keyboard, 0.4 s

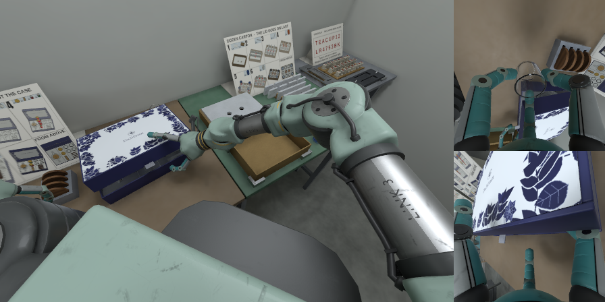R -192 510 381, -78 60 16, 59 80 -13, 116, tips 0 -99 138, 40 28 147, -44 26 147. L -496 455 159, -5 98 16, -95 -10 28, 45, tips 0 31 146, 26 -16 146, -26 -15 146. Base. Head 22 52. Camera 604, 0 79 61, 100 0 0

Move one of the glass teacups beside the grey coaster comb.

R> x1 L> f57 s5 x15
